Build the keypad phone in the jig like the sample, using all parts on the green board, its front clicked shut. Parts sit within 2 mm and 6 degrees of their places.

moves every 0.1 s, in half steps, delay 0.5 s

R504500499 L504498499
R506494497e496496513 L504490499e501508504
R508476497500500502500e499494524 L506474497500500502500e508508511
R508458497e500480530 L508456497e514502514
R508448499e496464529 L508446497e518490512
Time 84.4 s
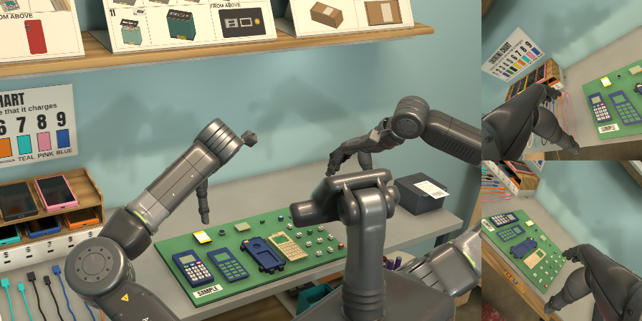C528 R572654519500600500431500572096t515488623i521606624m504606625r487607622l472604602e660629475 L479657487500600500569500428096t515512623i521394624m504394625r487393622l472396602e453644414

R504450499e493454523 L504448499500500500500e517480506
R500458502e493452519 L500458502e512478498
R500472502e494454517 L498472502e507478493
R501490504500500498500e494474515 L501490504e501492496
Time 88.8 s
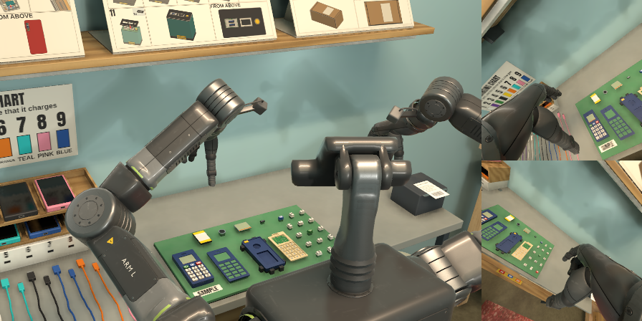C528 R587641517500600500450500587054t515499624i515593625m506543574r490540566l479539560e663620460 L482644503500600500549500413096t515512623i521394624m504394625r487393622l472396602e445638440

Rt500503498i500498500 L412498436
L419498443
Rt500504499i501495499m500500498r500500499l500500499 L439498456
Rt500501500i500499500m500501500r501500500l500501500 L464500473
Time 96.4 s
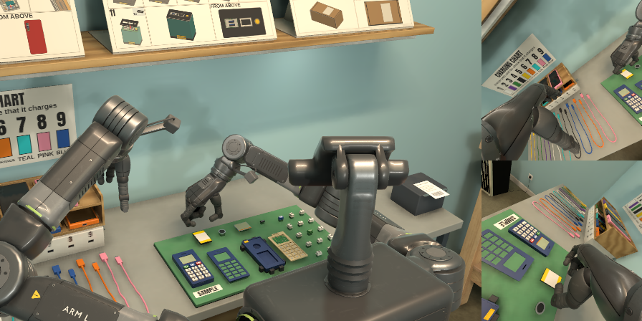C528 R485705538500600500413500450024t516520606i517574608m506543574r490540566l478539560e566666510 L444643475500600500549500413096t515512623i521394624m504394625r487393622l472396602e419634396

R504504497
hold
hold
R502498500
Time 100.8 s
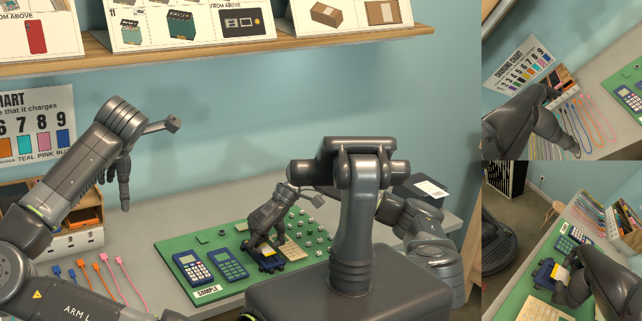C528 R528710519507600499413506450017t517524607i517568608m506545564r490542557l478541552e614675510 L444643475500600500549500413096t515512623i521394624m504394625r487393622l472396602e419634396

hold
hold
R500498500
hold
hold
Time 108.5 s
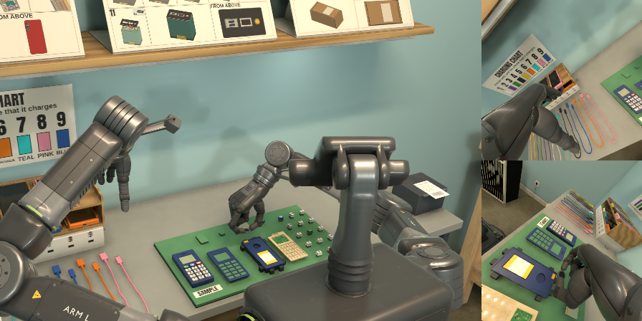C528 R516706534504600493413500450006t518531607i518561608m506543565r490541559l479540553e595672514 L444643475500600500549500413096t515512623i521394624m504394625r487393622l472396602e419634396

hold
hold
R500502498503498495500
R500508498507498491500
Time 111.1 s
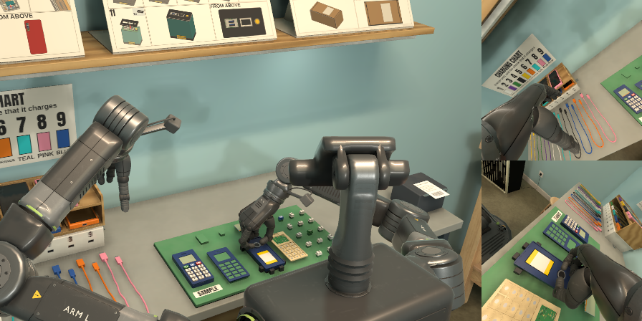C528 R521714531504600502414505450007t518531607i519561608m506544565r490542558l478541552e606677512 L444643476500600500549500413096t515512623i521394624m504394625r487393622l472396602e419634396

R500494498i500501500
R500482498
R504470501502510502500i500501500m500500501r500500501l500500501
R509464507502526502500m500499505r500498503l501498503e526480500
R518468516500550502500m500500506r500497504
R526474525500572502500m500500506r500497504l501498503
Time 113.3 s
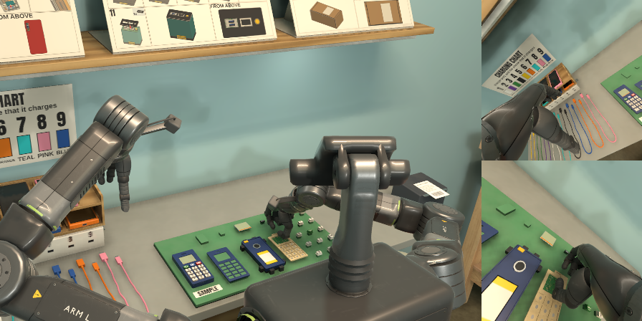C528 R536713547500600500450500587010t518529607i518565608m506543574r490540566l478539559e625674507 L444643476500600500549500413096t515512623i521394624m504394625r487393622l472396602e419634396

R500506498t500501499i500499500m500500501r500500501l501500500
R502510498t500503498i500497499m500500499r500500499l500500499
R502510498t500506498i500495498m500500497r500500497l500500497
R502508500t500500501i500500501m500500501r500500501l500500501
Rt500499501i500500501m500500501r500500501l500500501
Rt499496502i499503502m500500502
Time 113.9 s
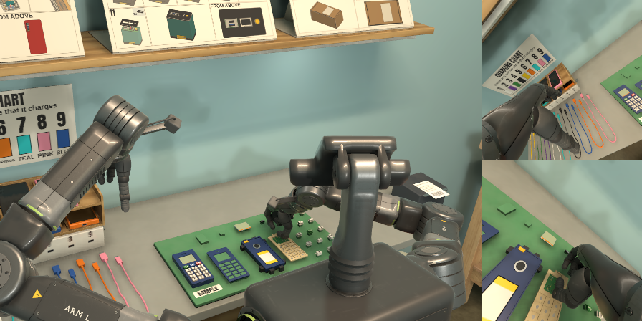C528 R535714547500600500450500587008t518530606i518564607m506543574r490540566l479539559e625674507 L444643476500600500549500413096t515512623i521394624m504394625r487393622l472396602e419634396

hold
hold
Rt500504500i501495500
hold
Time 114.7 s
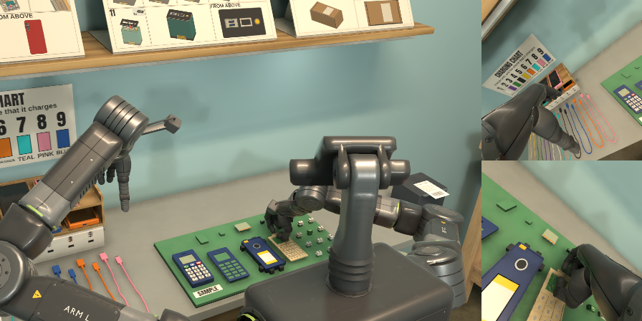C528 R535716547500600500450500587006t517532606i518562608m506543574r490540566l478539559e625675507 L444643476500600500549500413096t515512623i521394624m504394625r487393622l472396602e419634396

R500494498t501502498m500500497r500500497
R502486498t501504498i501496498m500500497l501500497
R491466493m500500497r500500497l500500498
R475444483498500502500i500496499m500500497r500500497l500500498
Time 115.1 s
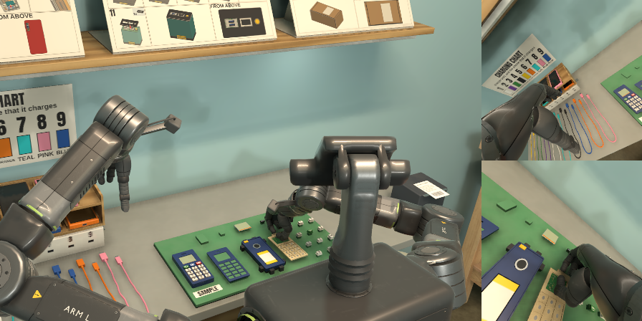C528 R535716547500600500450500587001t517535607i518558609m506543574r490540566l478539559e625675507 L444643476500600500549500413096t515512623i521394624m504394625r487393622l472396602e419634396

R451442469t500504498m500500497l500500498
R433466455497500505500m500500497r500500497l500501498
R428500452495500505500
R444524463497500505500m500501498r500501498l500501498
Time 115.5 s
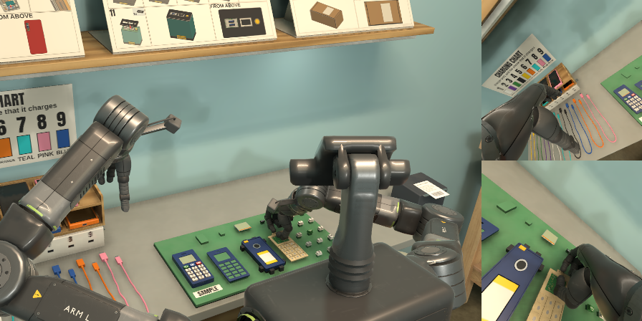C528 R535714547500600500450500587001t518534606i519557607m507543571r490540563l479539557e625675507 L444643476500600500549500413096t515512623i521394624m504394625r487393622l472396602e419634396

R466528476
R488516490
Rm500501499r500501499
hold
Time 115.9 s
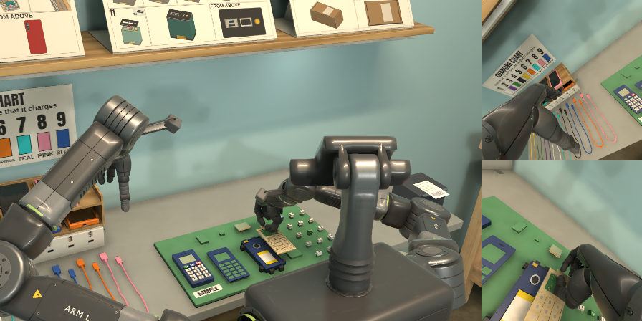C528 R525706540497600498450501586001t518534606i518557608m507543567r490540560l479540554e617674510 L444643475500600500549500413096t515512623i521394624m504394625r487393622l472396602e419634396

hold
hold
hold
hold
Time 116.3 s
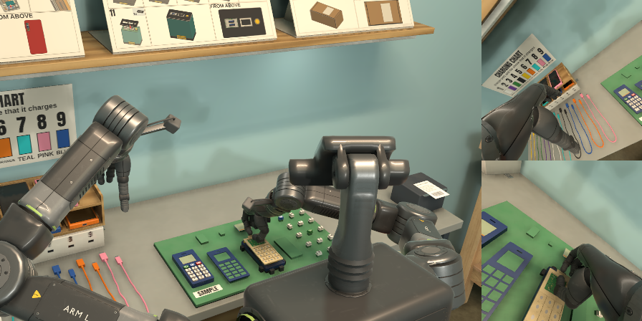C528 R519711536496600497450501587002t518534606i518557608m507544566r490541558l478541553e611677510 L444643476500600500549500413096t515512623i521394624m504394625r487393622l472396602e419634396

R502502500499496508500
R502508502500492514500
R504510501502494512500
R502506500
R501500496
R501500496
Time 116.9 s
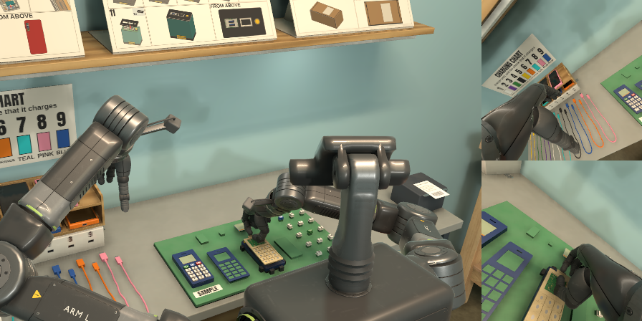C528 R519711536496600497450501586002t518534606i518557608m507545565r490541558l478541552e611677510 L444643476500600500549500413096t515512623i521394624m504394625r487393622l472396602e419634396

R501502496498500498500
R502504498495500497500e497492505
R502502500
R504498501
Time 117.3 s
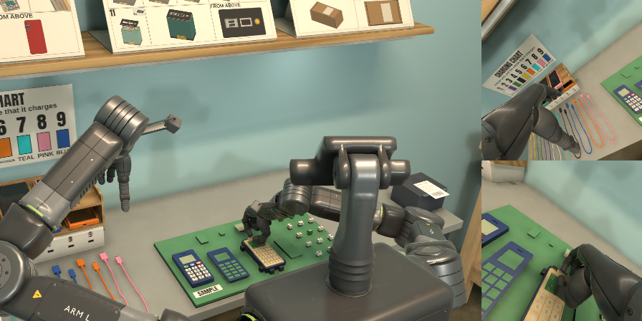C528 R519712536489599497447497585002t518534606i518557608m507545565r490541558l478541552e615679509 L444643476500600500549500413096t515512623i521394624m504394625r487393622l472396602e419634396

R504498499502500498500
R502498500503500493500
hold
hold
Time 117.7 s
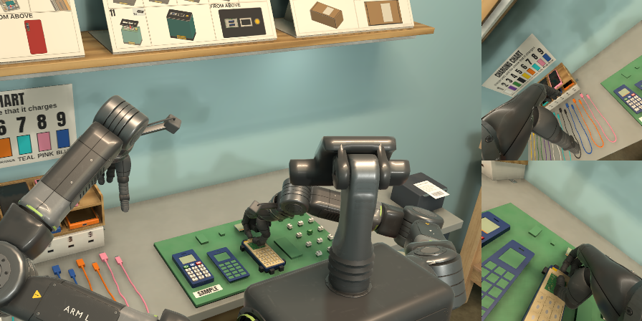C528 R519713536491599495447499585002t518534606i518557608m507545565r490541558l478541552e615679509 L444644476500600500549500413096t515512623i521394624m504394625r487393622l472396602e419634396

hold
hold
hold
Rt499502499i500498499
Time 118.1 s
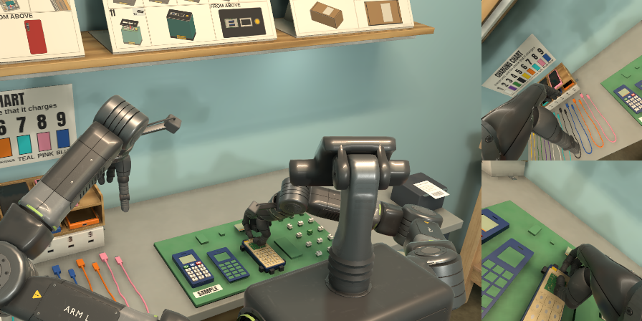C528 R519714536493600496447500585002t518534606i518557608m507545565r490541558l478541552e614678509 L444643475500600500549500413096t515512623i521394624m504394625r487393622l472396602e419634396

Rt500501500i500499500
Rt500499500i500501500
Rt500498500i500502500
Rt500497500i500503500
Rt500494501i499508499m500499503r500499503l500499502
Rt499490500i498512499m500499505r500499505l500499504
Rt499492500i498511499m500499507r500499503l500499502
Rt499495500i499507500m500500506r500500502l500500502
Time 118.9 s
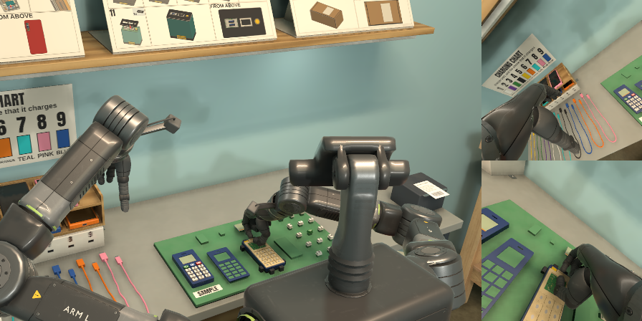C528 R519714536494600496447500585003t518533606i518557608m507545565r490541558l478541552e614678510 L444643476500600500549500413096t515512623i521394624m504394625r487393622l472396602e419634396

Rr500500502l500500502
R502494498t500499500m500500502
R502484498r500500502
R497470507m500500501r500500502l500500502
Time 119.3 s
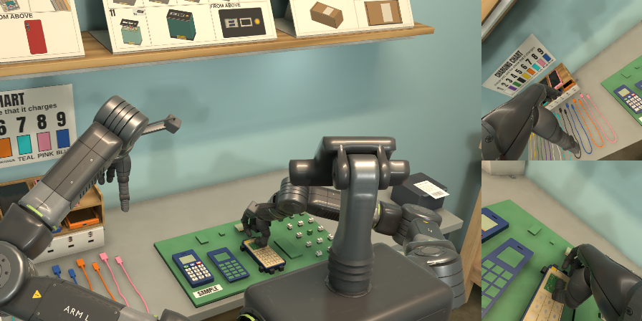C528 R519714536494600496447500585015t517525607i517567607m507544568r490540561l478540555e614678510 L444643476500600500549500413096t515512623i521394624m504394625r487393622l472396602e419634396

R490458526502502498500
R479462549503502493500r500500502
R470478571505504491500l501499501
R470508571505504491500
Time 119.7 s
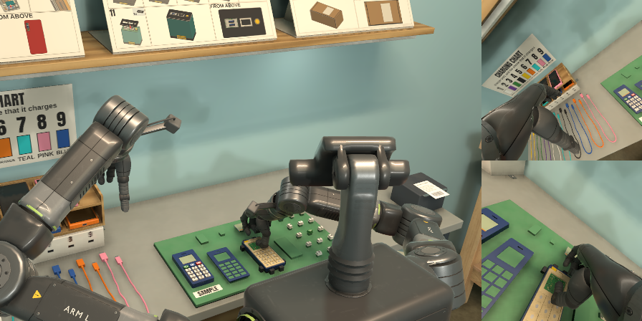C528 R519713536494600496447500585021t517522607i517572607m507544573r490540563l478540557e614678510 L444643476500600500549500413096t515512623i521394624m504394625r487393622l472396602e419634396

R478540558505504495500
R489546534504502497500
R496528515
hold
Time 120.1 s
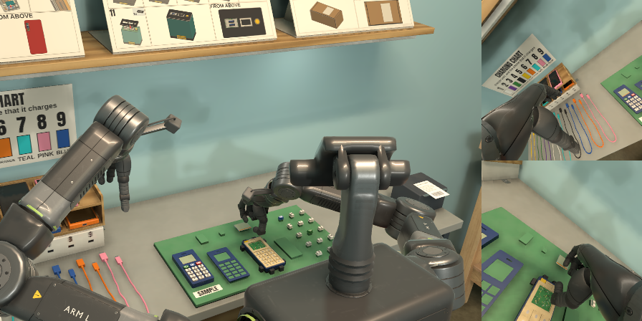C528 R516706543496600498448500585021t517522607i517572607m507544574r490540565l478540559e609675511 L444643475500600500549500413096t515512623i521394624m504394625r487393622l472396602e419634396

R502500498
hold
hold
hold
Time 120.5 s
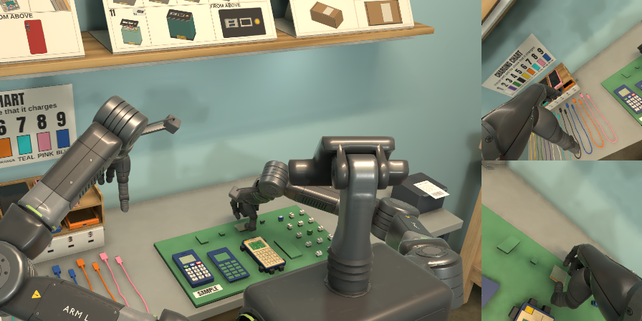C528 R512713554500600500449500586021t517522607i517572607m507544574r491540566l479539560e601676512 L444644476500600500549500413096t515512623i521394624m504394625r487393622l472396602e419634396

R502504500
R502510500
R502512500
R500508498
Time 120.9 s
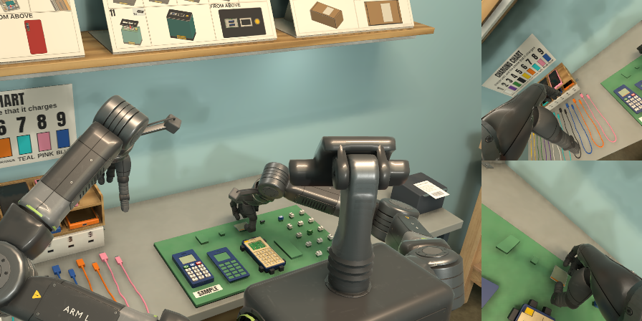C528 R512713554500600500450500586021t517522607i517572607m507544574r491540566l479539560e601677512 L444643475500600500549500413096t515512623i521394624m504394625r487393622l472396602e419634396

R500504498
hold
hold
R502498498
hold
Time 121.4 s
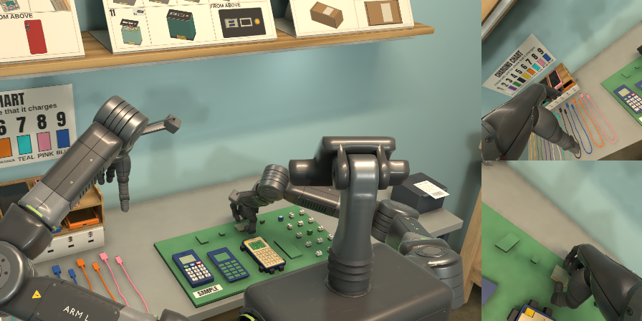C528 R512715554500600500450500586021t517522607i517572607m507544574r491540566l479539560e601677512 L444643475500600500549500413096t515512623i521394624m504394625r487393622l472396602e419634396

Rt500505500i500495500
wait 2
Ri500495500
Rt500499499i501498499
Rt500502498i501496498m500500497r500500497l500500498
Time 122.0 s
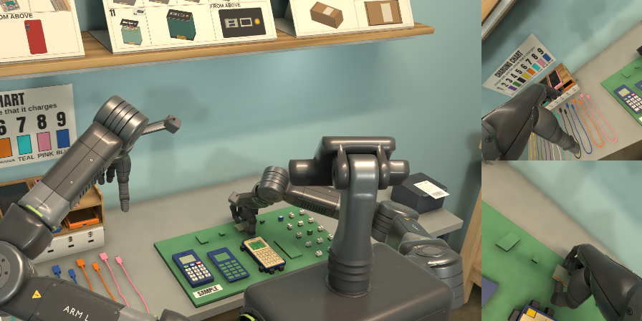C528 R512716554500600500450500586021t517522607i517572607m507544574r491540566l479539560e601678512 L444643475500600500549500413096t515512623i521394624m504394625r487393622l472396602e419634396

R502494498
R502484498t500505499i500496499m500500497l501500497
R505466491t500504499m500500497r499500497l501501497e503480506
R511444476498500500500m500500497
R518444457494500503500m500500497r500500497l500500498
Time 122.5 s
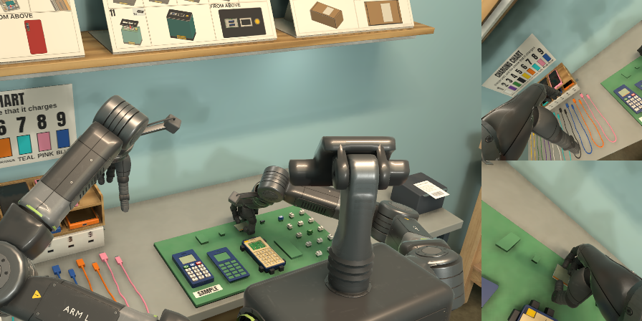C528 R512716554500600500450500586016t517525607i517567608m507544574r491540566l479539560e601678512 L444643475500600500549500413096t515512623i521394624m504394625r487393622l472396602e419634396

R527464436492500503500m500500497r500500497l500500498
R531488423492500503500
R533498419492502503500m500500497r500501498l500501498
R528510429492502503500
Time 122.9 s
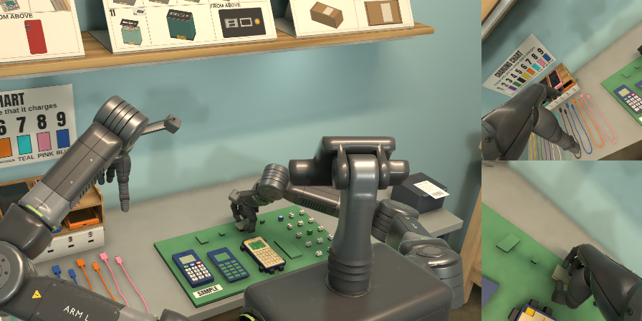C528 R512713554500600500449500586015t517525607i517567608m507544571r490540563l479539557e601676512 L444644476500600500549500413096t515512623i521394624m504394625r487393622l472396602e419634396

R523528446492500503500
R514532468r499501499l500501499
R506520487
hold
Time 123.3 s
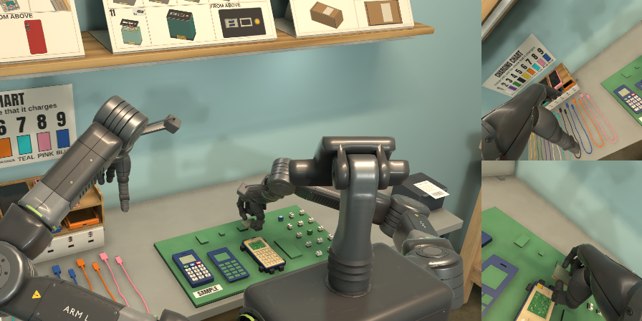C528 R517706542498600496450502586015t517525607i517567608m507544567r490540559l479539554e607674512 L444643475500600500549500413096t515512623i521394624m504394625r487393622l472396602e419634396

R500498498
hold
hold
hold
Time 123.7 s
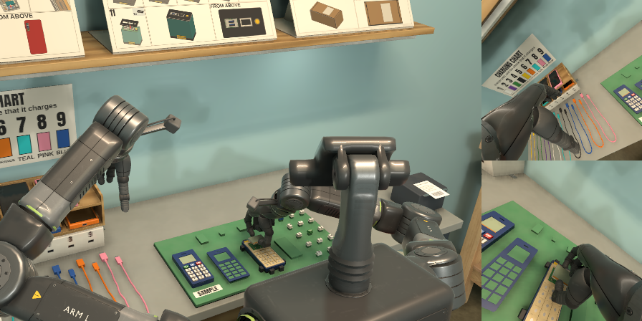C528 R521710531496600492450505586015t517525607i517567608m507544565r490541558l479540553e614678510 L444643475500600500549500413096t515512623i521394624m504394625r487393622l472396602e419635396

R504504499495496511500e523500495
R506508501493492519500
R508508501494494517500
R504502499
R502502500
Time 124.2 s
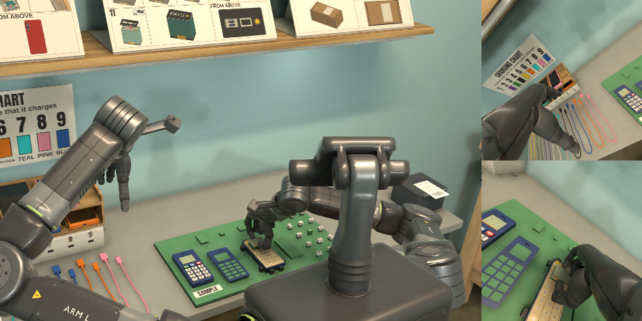C528 R521711530496600492450505586015t517525607i517567608m507544565r490542557l478541552e614678510 L444643476500600500549500413096t515512623i521394624m504394625r487393622l472396602e419634396

R500500502
R500500502504500499500i501495498r500501500
R500498500506500501500t500504499
hold
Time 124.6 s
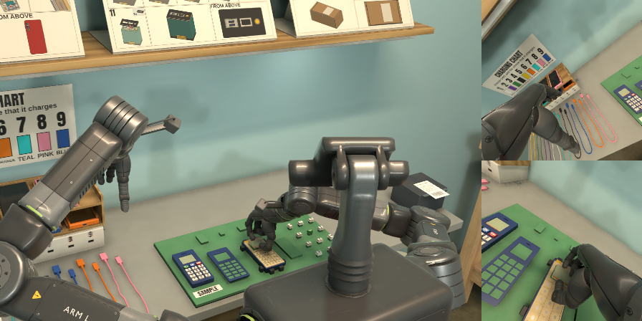C528 R522712531487598488447503584015t517525607i517567608m507544565r490542557l478541552e619678508 L444643476500600500549500413096t515512623i521394624m504394625r487393622l472396602e419635396

R502498498502500500500
Rt500503499i500497500
Rt500500501i500500502m500500510r500498509l501498508
Rt500503501i500497502
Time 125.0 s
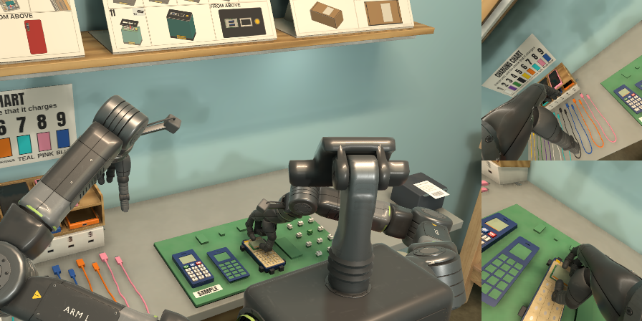C528 R522713531487598489446502584014t517526607i517566608m507544565r489542557l478541552e619679508 L444643476500600500549500413096t515512623i521394624m504394625r487393622l472396602e419635396

Rt500503501i500496501
Rt500504500i500495500
Rt500504500i500500499
Rt500504500i500501500
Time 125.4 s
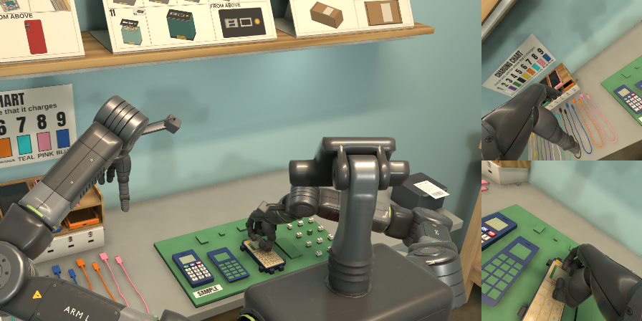C528 R522713531487599491446501584008t517530606i518562606m507544565r490543558l478541552e619679508 L444643476500600500549500413096t515512623i521394624m504394625r487393622l472396602e419635396

Rt500495500i499508500
Rt500488501i499511500
Rt500487501
Rt500491501
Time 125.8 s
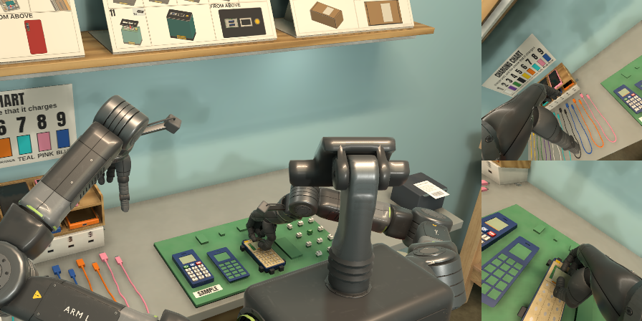C528 R521713531487599491446501584003t517533607i518558608m507544574r490540566l479539560e619679508 L444643476500600500549500413096t515512623i521394624m504394625r487393622l472396602e419635396

Rt500498499
hold
R502496498
R502488498t500501499
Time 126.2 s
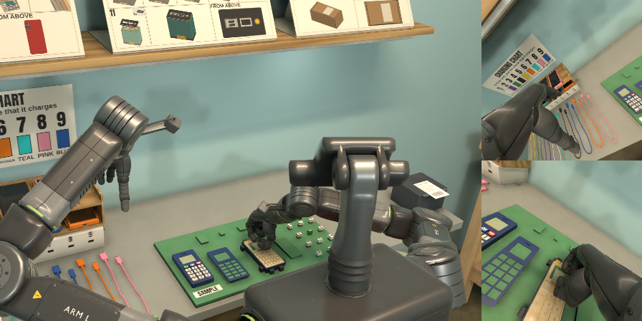C528 R521713531487599491446501584009t517530607i518565608m507544575r490540567l479539560e619679508 L444643476500600500549500413096t515512623i521394624m504394625r487393622l472396602e419635396

R502480498
R500478500
R500482498
hold
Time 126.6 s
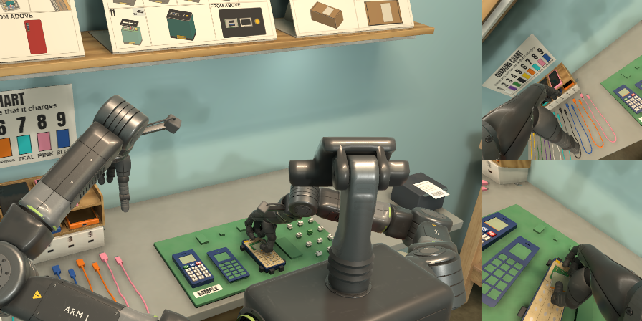C528 R522713531487599491446501584019t517523607i517570608m507544575r490540567l479539560e619679508 L444643476500600500549500413096t515512623i521394624m504394625r487393622l472396602e419635396

R502494498t499500501
hold
hold
R502490512502484500500t501505500i500495500
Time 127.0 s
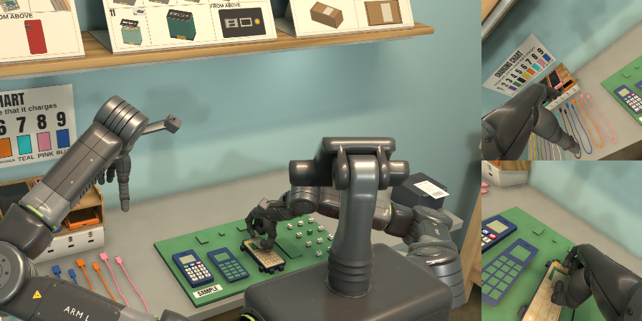C528 R522710531487599491446500584018t517524606i517570608m507544575r490540567l479539560e619678508 L444643476500600500549500413096t515512623i521394624m504394625r487393622l472396602e419635396

R504482526504464499500
R506482542508440499500i500495500
R509488551510426499500i500496500
R510492557510418499500t500501500
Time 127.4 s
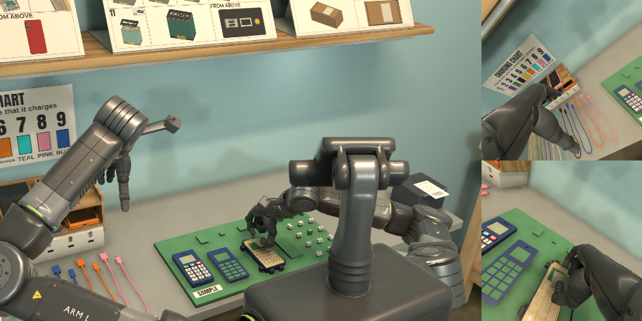C528 R522709531487599491446501584018t517524607i517570608m507544575r490540567l479539560e619677508 L444643476500600500549500413096t515512623i521394624m504394625r487393622l472396602e419635396

R508494559510416499500t500502500i500498500
R506496558510414499500t500501500
R508498559510412499500t500502499i501496499m500500499r500500499l500500499
R508502555510414499500t500504497i501494497m500500497r500500497l500500497
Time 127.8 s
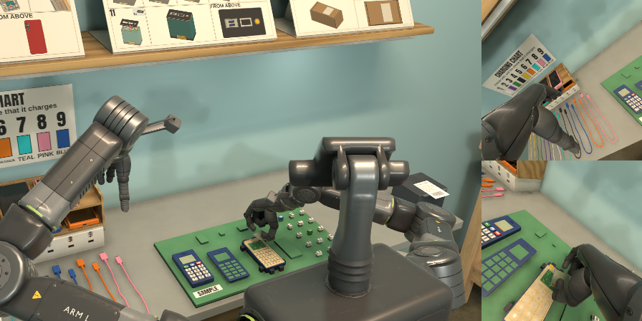C528 R522707536490599491429499570012t517528607i517566608m507544575r490540567l479539560e621675508 L444643475500600500549500413096t515512623i521394624m504394625r487393622l472396602e419635396

R507508551510420499500t500505497i501494497l501500497
R506518546510430499500t500501501i499502501m499500501r500500501l500500501
R507532535508446499500l500500502
R507536521506464499500i499503501
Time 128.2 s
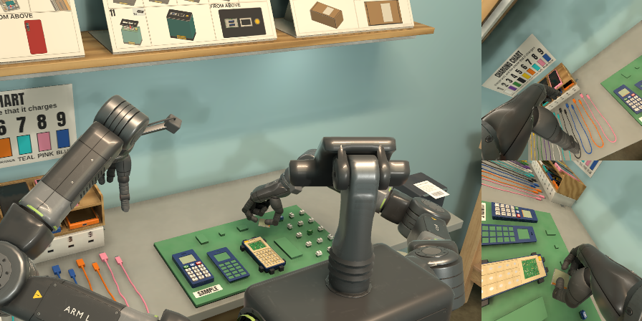C528 R524706548496600493402498520008t517530607i518563608m507544575r490540567l479539560e615674510 L444643476500600500549500413096t515512623i521394624m504394625r487393622l472396602e419635396

R505522509504482499500
hold
R502498500i500499500
Rt500499500i500499500
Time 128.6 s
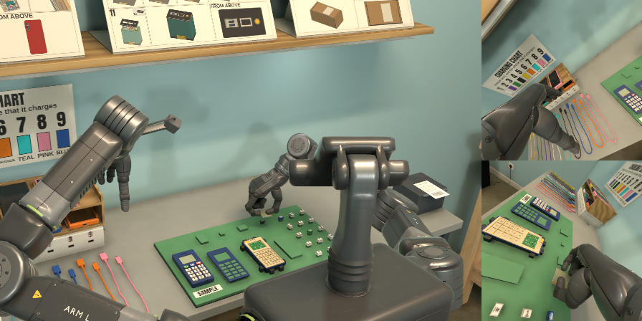C528 R525708559499600497406498465005t517532606i518560607m507544572r490540564l479539558e596671514 L444643476500600500549500413096t515512623i521394624m504394625r487393622l472396602e419635396

hold
R502498498
Rt500500499
hold
